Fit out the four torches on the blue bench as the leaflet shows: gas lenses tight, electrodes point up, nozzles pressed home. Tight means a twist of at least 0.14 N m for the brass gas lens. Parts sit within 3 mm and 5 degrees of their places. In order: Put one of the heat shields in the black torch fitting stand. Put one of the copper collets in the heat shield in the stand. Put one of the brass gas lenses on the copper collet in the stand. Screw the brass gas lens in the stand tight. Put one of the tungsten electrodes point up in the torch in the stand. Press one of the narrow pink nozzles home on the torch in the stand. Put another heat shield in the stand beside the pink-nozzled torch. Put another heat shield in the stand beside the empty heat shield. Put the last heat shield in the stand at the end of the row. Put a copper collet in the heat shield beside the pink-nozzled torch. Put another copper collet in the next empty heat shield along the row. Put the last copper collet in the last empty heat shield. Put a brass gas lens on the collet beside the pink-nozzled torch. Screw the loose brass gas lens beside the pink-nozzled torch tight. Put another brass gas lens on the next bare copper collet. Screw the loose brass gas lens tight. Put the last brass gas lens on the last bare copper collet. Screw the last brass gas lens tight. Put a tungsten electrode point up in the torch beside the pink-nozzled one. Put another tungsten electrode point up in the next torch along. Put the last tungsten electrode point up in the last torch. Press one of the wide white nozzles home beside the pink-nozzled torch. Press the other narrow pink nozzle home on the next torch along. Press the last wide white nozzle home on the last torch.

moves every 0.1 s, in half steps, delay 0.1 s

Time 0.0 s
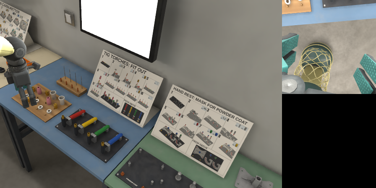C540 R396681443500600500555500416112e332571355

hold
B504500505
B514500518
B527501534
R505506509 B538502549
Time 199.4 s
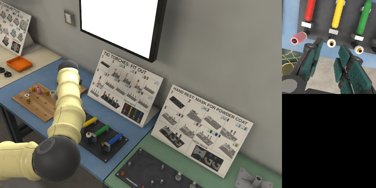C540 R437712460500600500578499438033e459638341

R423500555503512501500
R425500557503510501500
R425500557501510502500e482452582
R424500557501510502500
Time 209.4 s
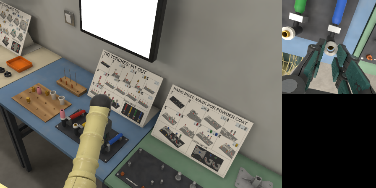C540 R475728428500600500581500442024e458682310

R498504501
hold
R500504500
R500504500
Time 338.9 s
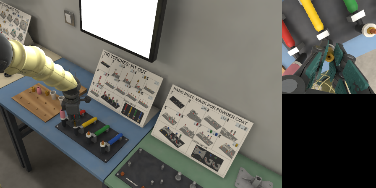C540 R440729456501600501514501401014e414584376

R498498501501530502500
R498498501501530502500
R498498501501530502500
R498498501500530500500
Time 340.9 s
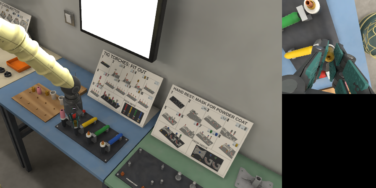C540 R440729456500600501403501475014e386576405

R498498501500568500500
R498500501500568500500
R498500501500566500500
R498498501500556500500
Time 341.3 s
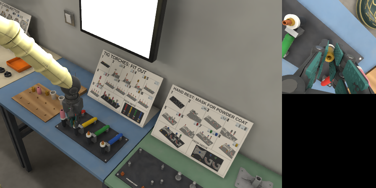C540 R440729456501600501404500527014e377576416

R498498501500532500500
hold
hold
R500500500500500500514
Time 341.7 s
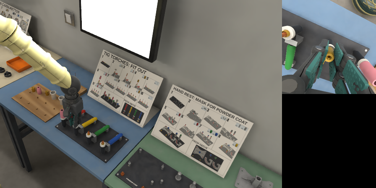C540 R440729456501600501411500546014e372577422

R500500500500500500509
hold
hold
hold
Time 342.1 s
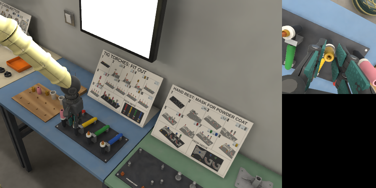C540 R440729456501600501411500546023e372577422

hold
hold
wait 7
R498498501500492500500
R498498501500470500500
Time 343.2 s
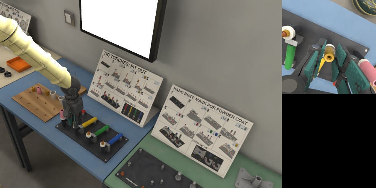C540 R440729456501600501411500546023e372577422

R500500500499448498500
R500500500499440498500
R500500500500440500500
R498498501500440500500
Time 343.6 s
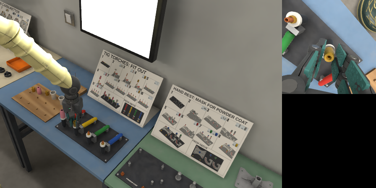C540 R440729456501600501400501509023e377576416

R499498498499440498500
R500500500499440498500
R498500501500440500500
R500500500500440500500
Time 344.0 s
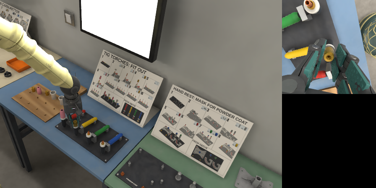C540 R440729456501600501407502463023e384576408

R500500500500440500500
R498500501499440498500
R500498500499440498500
R501498502500440500500
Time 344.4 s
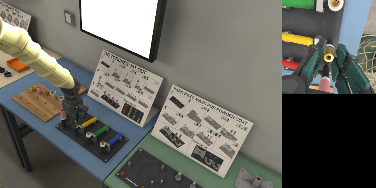C540 R440729456501600502434502425023e391576400

R500500500500440500500
R500502500499440498500
R498500501499442498500
R498498501499440498500
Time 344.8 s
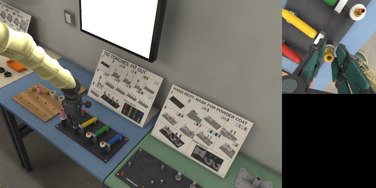C540 R440729456501600502474502403023e399578392

R500500500500440500500
R500500500498440501500
R500500500497440499500
R498498501499442498500
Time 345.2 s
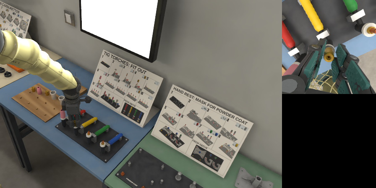C540 R441729456501600501521501402023e407581384

R497498499500440500500
R500500500500440500500
R500502500500440500500
R498500501499440498500
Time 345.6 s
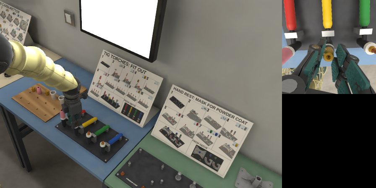C540 R441729456501600501562501422023e415585376

R498498501499442498500
R498498501500448500500
R500500500500470500500
hold
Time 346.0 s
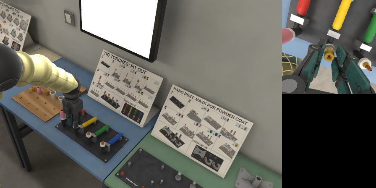C540 R440729456501600501588500453023e422590368

hold
hold
hold
hold
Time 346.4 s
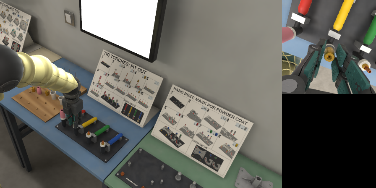C540 R440729456501600501589500454023e423590368

R498500501
hold
hold
R500500500500500500477
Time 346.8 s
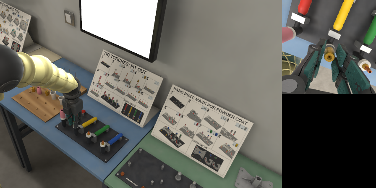C540 R440729456501600501589500454023e423590368

hold
hold
hold
hold
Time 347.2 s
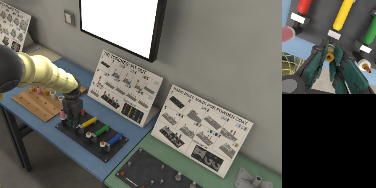C540 R440729456501600502589500454014e423590368

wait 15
R498498501500508500500
R498498501500532500500
R498498501500554500500
R498498501501562502500
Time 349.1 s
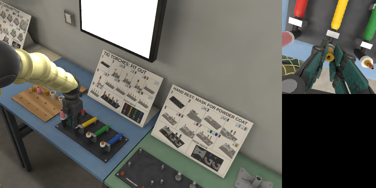C540 R440729456501600501580500440014e420588370

R498498501501564502500
R498498501501564502500
R498498501501564502500
R498498501501564502500
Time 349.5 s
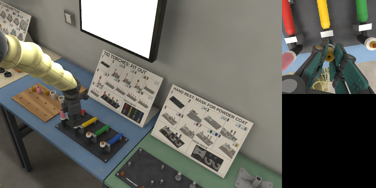C540 R440729456501600501542501409014e410582380

R498498501500566500500
R498498501500568500500
R498498501501568502500
R498498501501568502500
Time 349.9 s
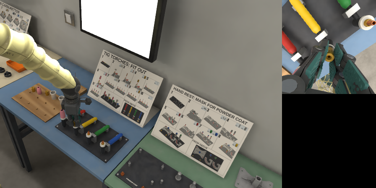C540 R440729456501600501492501400014e400578391

R498498501501570502500
R498498501500572500500
R498498501500570500500
R498498501500570500500
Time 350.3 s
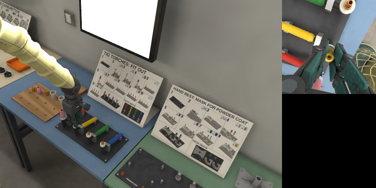C540 R440729456501600501442501419014e390576402

R498498501501570502500
R498498501501570502500
R498500501500568500500
R498500501500568500500
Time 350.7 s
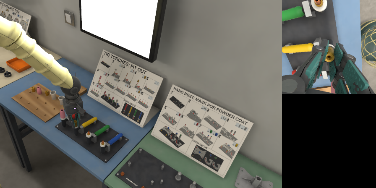C540 R440729456500600501408501460014e381576412

R498500501500568500500
R500498500500568500500
R500498500500566500500
R500498500500566500500
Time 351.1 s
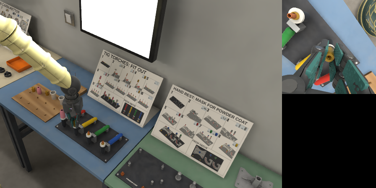C540 R440729456501600501401501512014e371578424

R498498501500562500500
R498498501500538500500
hold
hold
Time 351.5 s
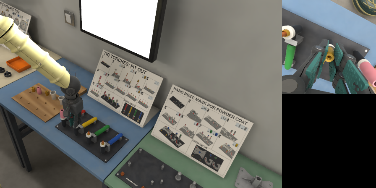C540 R440729456501600501411500546014e364581433

R500500500500500500515
R500500500500500500509
hold
hold
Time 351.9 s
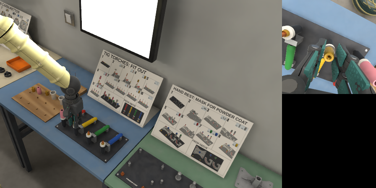C540 R440729456501600501412500547023e364581433

hold
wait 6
R498498501500486500500
R498498501500462500500
R499500498499444498500
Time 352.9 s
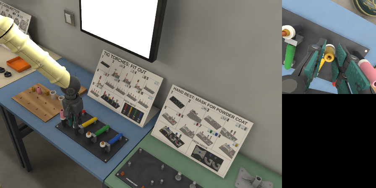C540 R440729456501600501410500543023e364581432

R499500498499440498500
R500500500500440500500
R501500502500440500500
R500500500499440498500
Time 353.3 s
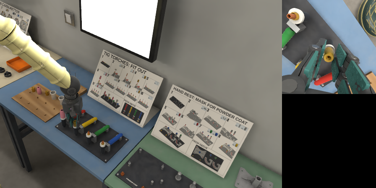C540 R440729456501600501400501500023e371578423

R498498501499440498500
R498498501500440500500
R500500500500440500500
R500500500500440500500
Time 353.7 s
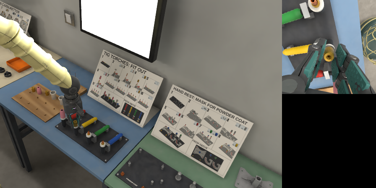C540 R440729456501600502411502455023e378576415

R500500500499440498500
R498498501499440498500
R497500499500440500500
R500500500500440500500
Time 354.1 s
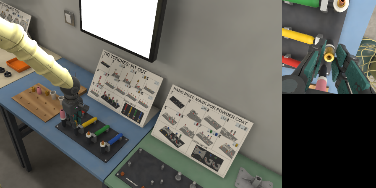C540 R440729456501600502441502419023e385576406

R500500500499440498500
R498498501499440498500
R498498501499440498500
R500500500500440500500
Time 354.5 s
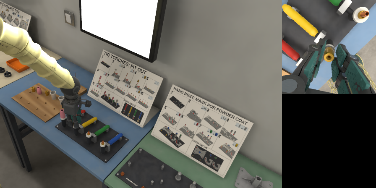C540 R440729456501600502483502401023e393576398

R500502500498440501500
R500500500499440498500
R498498501499440498500
R498498501500440500500
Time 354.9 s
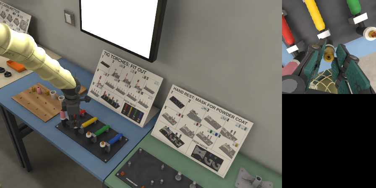C540 R440729456501600502530501404023e401578390

R500500500500440500500
R500502500499442498500
R500500500499440498500
R500498500500440500500
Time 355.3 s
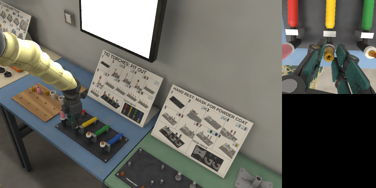C540 R440729456501600502569501428023e409581381

R500498500500454500500
R500500500500478500500
R497500503
hold
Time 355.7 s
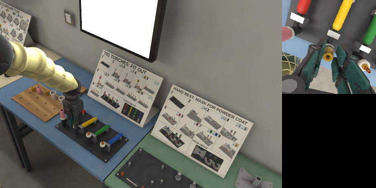C540 R441729456500600502589501454023e415585375

hold
hold
R498498501
hold
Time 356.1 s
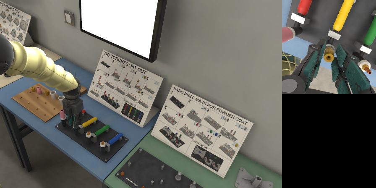C540 R440729456500600502589501454023e415585375

hold
hold
R500500500500500500477
R498500501
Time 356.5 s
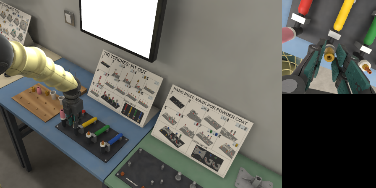C540 R440729456500600502589501454023e415585375

hold
hold
R498500501
hold
hold
